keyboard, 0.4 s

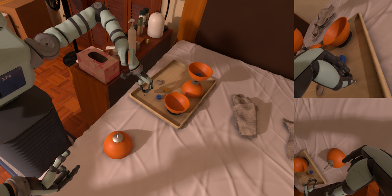R -164 484 188, 52 0 85, 15 98 -10, 45, tips 13 0 105, 13 78 106, 5 37 63. L 47 641 639, 0 100 0, -98 -1 20, 9, tips 13 -28 104, 18 -49 105, 3 -50 105. Base. Camera 687, 7 74 67, 100 -9 0

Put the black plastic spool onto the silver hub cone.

R> x1 L> a13 r38 s26 e1 x9 thumb 1 -2 -1
